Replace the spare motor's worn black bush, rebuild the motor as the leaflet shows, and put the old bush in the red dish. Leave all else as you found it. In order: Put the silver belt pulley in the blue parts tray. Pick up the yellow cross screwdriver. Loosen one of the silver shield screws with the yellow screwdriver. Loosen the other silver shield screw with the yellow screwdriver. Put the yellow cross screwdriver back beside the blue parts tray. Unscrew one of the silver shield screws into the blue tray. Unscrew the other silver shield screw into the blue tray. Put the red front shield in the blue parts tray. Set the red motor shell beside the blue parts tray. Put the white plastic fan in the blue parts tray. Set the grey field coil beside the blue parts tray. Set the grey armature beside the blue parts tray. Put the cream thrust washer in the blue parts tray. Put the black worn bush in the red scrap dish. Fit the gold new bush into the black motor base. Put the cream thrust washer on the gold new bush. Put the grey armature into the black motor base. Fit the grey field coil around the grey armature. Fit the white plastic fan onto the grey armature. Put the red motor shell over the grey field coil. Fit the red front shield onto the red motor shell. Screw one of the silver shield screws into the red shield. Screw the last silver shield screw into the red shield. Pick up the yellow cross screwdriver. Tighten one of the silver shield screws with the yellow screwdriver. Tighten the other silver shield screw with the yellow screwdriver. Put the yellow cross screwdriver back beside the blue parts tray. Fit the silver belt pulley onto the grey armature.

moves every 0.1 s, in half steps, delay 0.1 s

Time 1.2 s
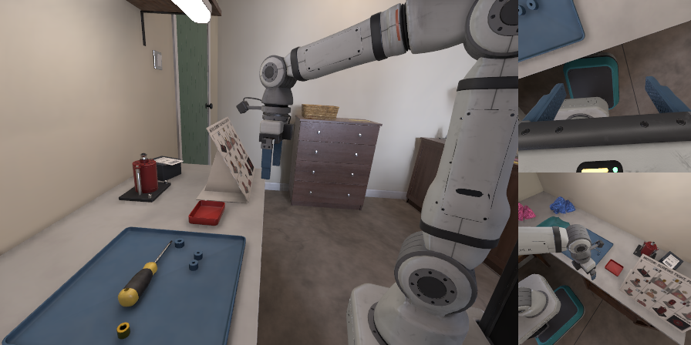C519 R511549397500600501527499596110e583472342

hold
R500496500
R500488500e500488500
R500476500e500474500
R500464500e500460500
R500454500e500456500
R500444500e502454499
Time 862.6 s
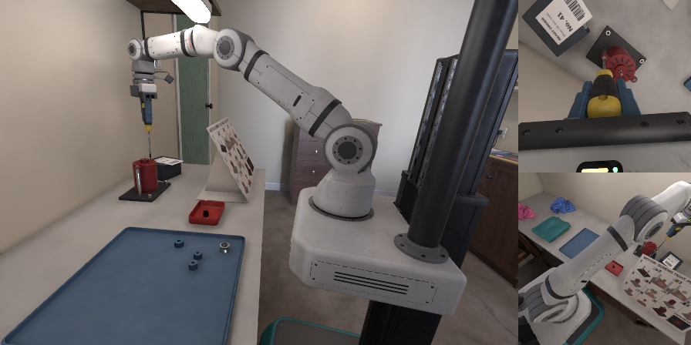C519 R398532473500600499573499431031e481474432

R502500502500412500500
R502498500500410500500
R502498500500410500500
R500498500500408500500
R500500500500408500500
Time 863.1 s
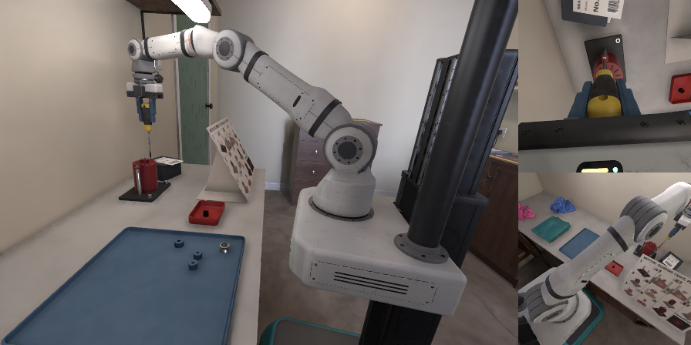C519 R398532473501600499600499503031e481475432

R500500500500408500500
R502500500500410500500
R502498502500410500500
R502498502500410500500
R500498500500408500500
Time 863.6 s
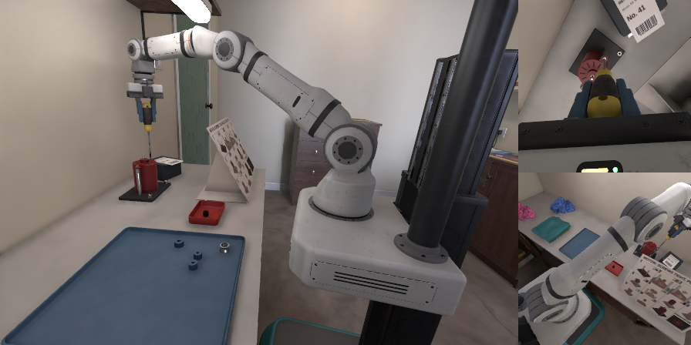C519 R399532474501600500567499574031e481475432

R500500500500408500500
R499500496502408500500
R502500498502410500500
R500498500500410500500
R500498502500408500500
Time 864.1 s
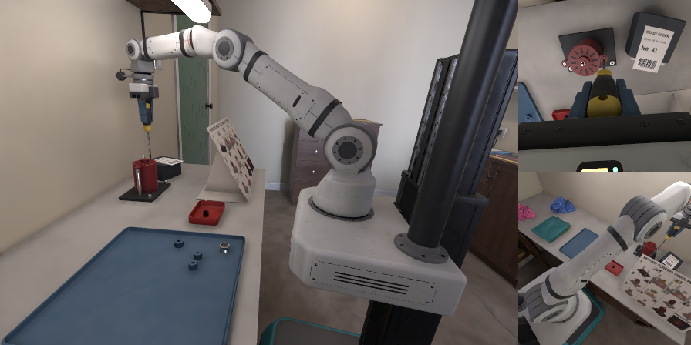C519 R399532474501600501493499600031e481474432

R500498502500408500500
R500498500500408500500
R500498500500428500500
R500500500500462500500
hold
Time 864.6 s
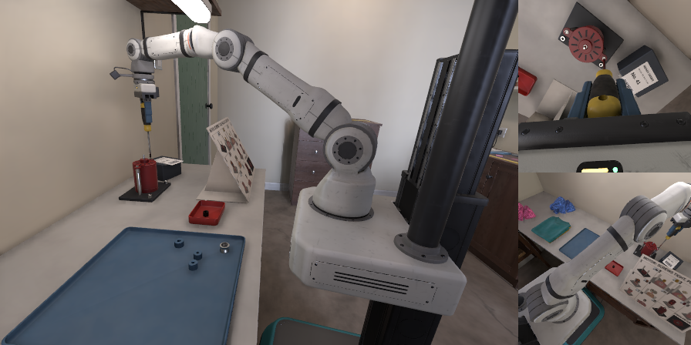C519 R399532475500600501434499575031e481474432

R500498500
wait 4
R502498500
hold
R504498497
hold
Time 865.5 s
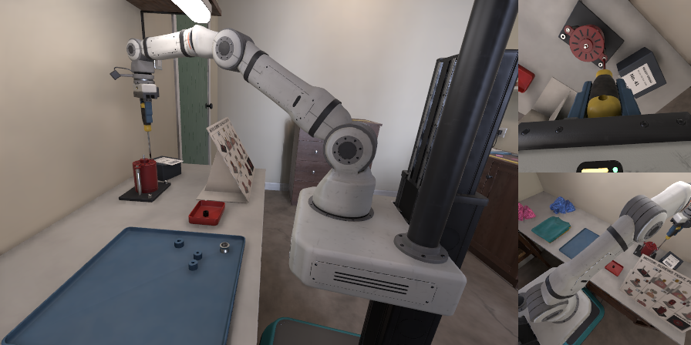C519 R399532475500600501434499575031e481474432

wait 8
R500500500
hold
hold
R500498500
hold
hold
hold
R500500502
R500502502
